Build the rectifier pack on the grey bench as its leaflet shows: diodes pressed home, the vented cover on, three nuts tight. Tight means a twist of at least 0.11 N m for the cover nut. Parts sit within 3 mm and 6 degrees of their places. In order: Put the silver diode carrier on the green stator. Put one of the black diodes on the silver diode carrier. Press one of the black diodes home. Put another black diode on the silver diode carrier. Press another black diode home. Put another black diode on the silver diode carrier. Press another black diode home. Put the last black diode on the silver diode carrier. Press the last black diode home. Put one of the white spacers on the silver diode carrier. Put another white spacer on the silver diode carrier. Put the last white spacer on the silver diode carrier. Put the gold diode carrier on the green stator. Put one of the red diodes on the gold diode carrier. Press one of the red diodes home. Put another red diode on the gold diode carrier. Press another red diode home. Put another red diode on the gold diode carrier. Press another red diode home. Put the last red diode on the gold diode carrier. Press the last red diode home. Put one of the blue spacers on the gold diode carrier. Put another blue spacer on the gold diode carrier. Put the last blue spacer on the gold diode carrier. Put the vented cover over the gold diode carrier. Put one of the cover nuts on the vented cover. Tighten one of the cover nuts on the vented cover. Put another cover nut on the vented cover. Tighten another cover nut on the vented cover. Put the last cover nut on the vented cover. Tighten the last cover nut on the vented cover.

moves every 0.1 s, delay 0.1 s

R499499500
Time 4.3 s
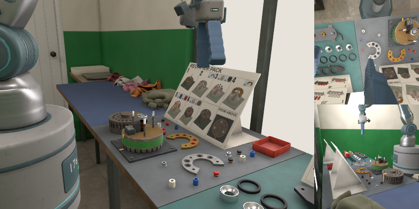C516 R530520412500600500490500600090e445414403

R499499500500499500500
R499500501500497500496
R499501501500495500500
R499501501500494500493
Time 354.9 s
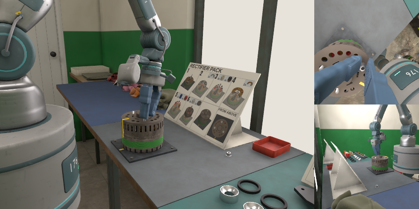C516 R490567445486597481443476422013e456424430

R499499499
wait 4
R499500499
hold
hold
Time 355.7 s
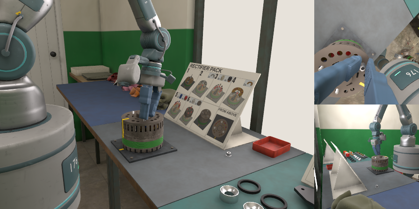C516 R490567445486597481443476422013e456424430

R499500499
hold
hold
R500500499
hold
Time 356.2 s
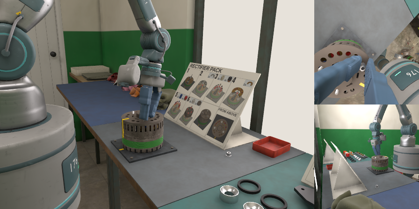C516 R490568445486597481443476422013e456424430

R499500499
hold
R499500499
hold
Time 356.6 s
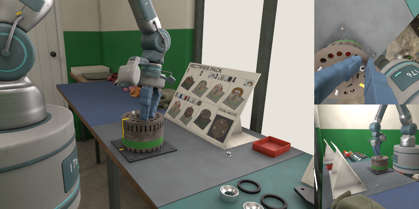C516 R490568445486597481443476422013e457424430

hold
R499500499
hold
R499499499
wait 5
R499499499500505500500
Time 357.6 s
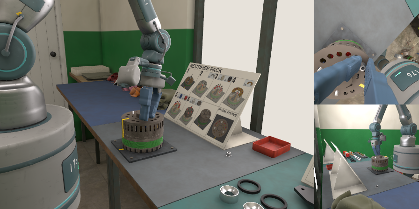C516 R490568445486597480443476422013e457425430

R498499499500510500500
R498499499501514499500
R497499500501518499500
R497499500500520500500
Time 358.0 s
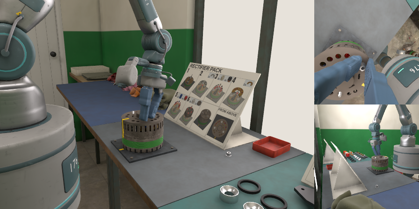C516 R490568445484597483433476429013e457425430

R497499500500520500500
R497499500500519500500
R497499501500519500500
R497499501500519500500
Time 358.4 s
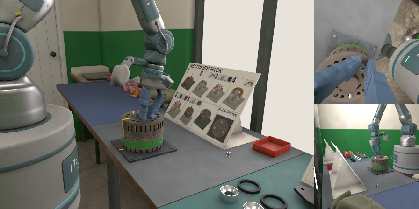C516 R489568445480597488416477452013e458425428

R497499501500520500504
R497499502500520500500
R497499502500519500500
R498499502500519500500
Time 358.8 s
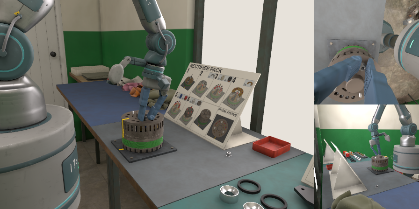C516 R488568445477597494405476478013e459424426

R498499502501519500500
R498499503501519500500
R498499503500520500500
R498499503500520500500
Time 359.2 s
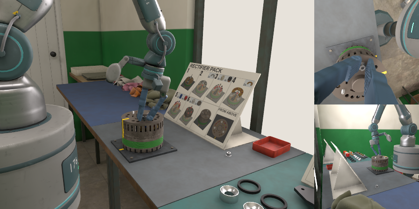C516 R488568446476597502403476506013e459424424

R499499503500519500500
R499499502500519500500
R499499502501519500500
R498499502501519500500
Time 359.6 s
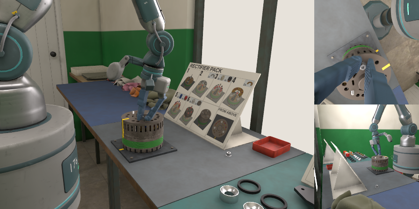C516 R487568447477597508409476534012e459423422

R498499502500520500504
R498499502500520500500
R498498502500519500500
R499498502500519500500
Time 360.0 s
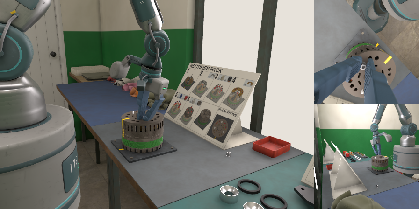C516 R488568448481597515423476559011e458422421

R499498502500519500500
R499498502500516500500
R498498502500511500500
R498498502500506500500
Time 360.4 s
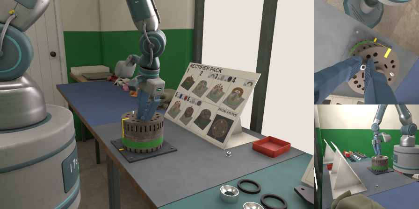C516 R488568449486597520442476578011e457421420

R498498501
hold
hold
R499499500500500500500
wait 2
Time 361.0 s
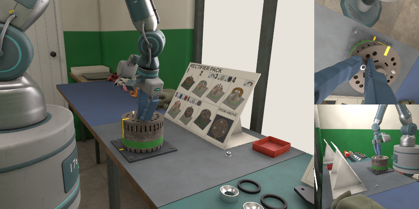C516 R488568449487597520447476581011e456421419

hold
hold
R499499500500500500500
hold
hold
R499499500500499500514
R499499500500500500505
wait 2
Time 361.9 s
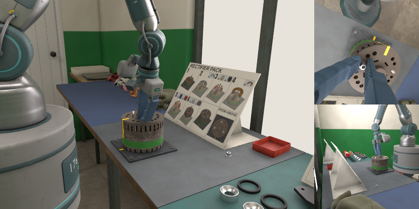C516 R488569449487597521447475581016e457421419

R499499499500499500500
R498498500
R498498501500499499500
R498498501
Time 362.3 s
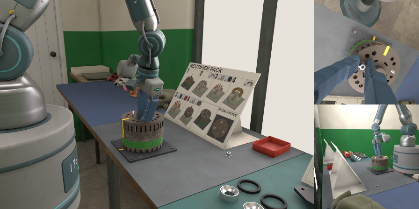C516 R488568449486597520447476581016e457421419

R498498500500498500500
R498499499500495500500
R498499498500490500500
R498499498500485500500
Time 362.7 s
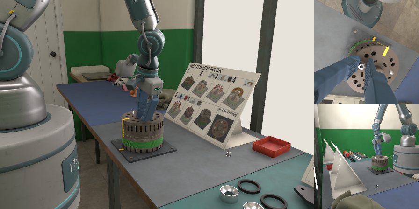C516 R487568449486597519442476578016e456421420

R499499497500482500500
R498499497500481500500
R499498497500481500500
R499498497499481500500
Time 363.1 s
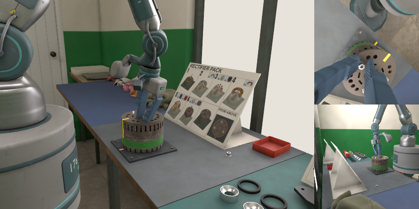C516 R487568449481597515424476560016e457422420

R499499497499480500500
R498499497500480500500
R499499496500481500500
R500499496500481500500
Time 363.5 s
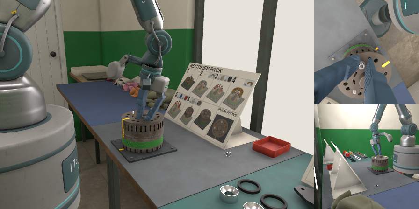C516 R487568448478597509409476535016e458423422

R500499497500481499500
R500499497500481499500
R500498497500481500500
R500499497500481500500
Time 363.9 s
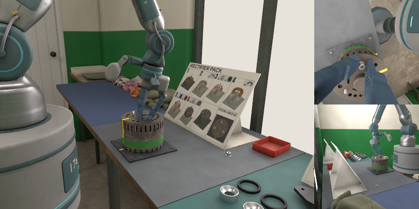C516 R487568447477597502403477508016e458423423

R500499497500481500500
R500499497499480500500
R501499497499480499500
R501499497500481499500
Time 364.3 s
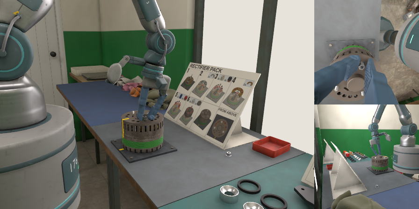C516 R488568446477597495405476480016e459424425

R501499497500481500500
R502499498500481500500
R502499498500481500500
R501499498500481499500
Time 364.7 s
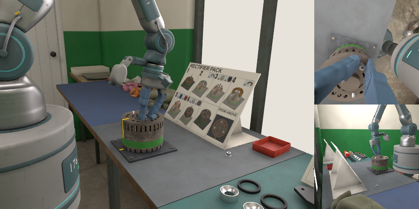C516 R489568445480597489415477453016e458424427

R502499498500481499500
R502499498500481500500
R502499498500480500500
R502499498500480499500
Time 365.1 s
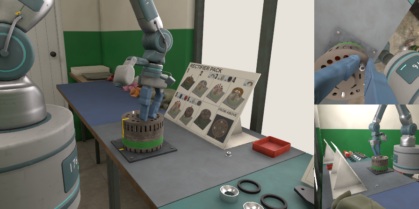C516 R490568445484597484431477431016e457424429

R502499499500482499500
R501499499500485500500
R501499499500489500500
R500499499500494500500
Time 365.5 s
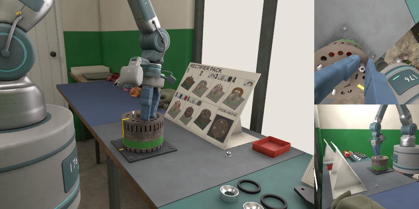C516 R491568445489597480451477416016e456424430

hold
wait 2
R500500500500500500492
hold
hold
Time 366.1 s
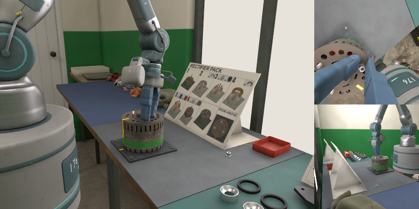C516 R491568445489597480454477414016e456424430

hold
hold
hold
R499499499501501499496
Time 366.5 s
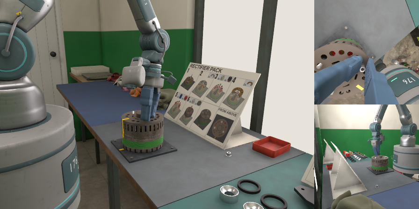C516 R491568445489597480454477414012e457424431

R499499499501505499500
R499499499500509499500
R498499499500513500500
R497499499500517500500
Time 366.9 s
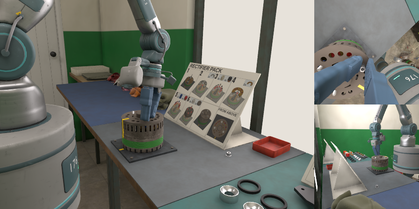C516 R491568445488597481446477419011e457424430

R497499499501519499500
R497499499501519499500
R497499499500518500500
R497499499500518500500
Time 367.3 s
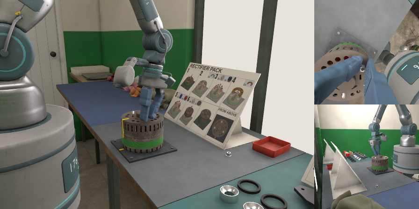C516 R490568445483598486426478436011e458424429

R497499499500519500500
R497499499500519500500
R497499499500518500500
R497499499500518500500
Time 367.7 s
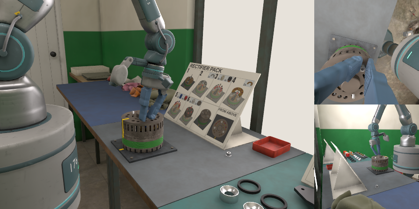C516 R489568445479597491412477459011e459424427

R497499499500519500500
R497499500500519500500
R497499500500518500500
R497499500500518500500
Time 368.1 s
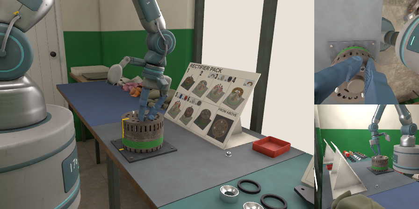C516 R488568445478597497404477485011e459424425

R497499500500518500500
R497499500500518500500
R497499501500518500500
R497499501500519500500
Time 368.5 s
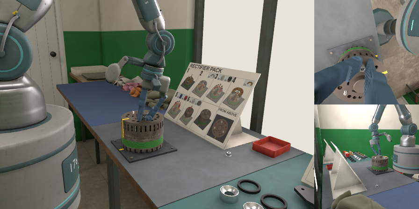C516 R488568446477597503403477512011e459423423

R497499501500519500500
R497499501500518500500
R497499501500518500500
R497499501500518500500
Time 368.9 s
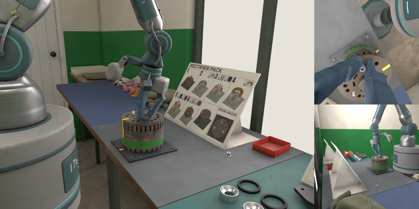C516 R487568446479597509410477538011e458422422

R497499502500518500500
R497499502500518500500
R497499502500518500500
R497499502500518500500
